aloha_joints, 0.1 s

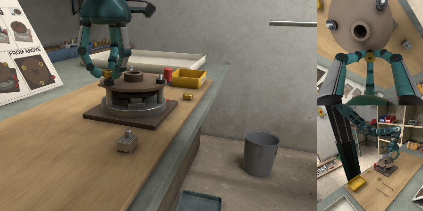R joints -49 37 57 -39 -106 -78, 439 317 120, 0 0 -100, -50 87 0, 25, tips 0 -20 152, 17 10 153, -19 11 153. Torso joints 842. Base. Camera 21 681 237, 58 -74 -34, -78 -62 2
[-0.862, 0.647, 0.999, -0.681, -1.846, -1.353, 0.17, 0.000, -0.020, 0.152, 0.017, 0.010, 0.153, -0.019, 0.011, 0.153, 0.842, 0.000, 0.000, 0.000]

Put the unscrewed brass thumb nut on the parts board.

[-0.871, 0.562, 1.161, -0.706, -1.715, -1.635, 0.05, 0.000, -0.009, 0.148, 0.005, 0.003, 0.146, -0.006, 0.003, 0.146, 0.842, 0.000, 0.000, 0.000]
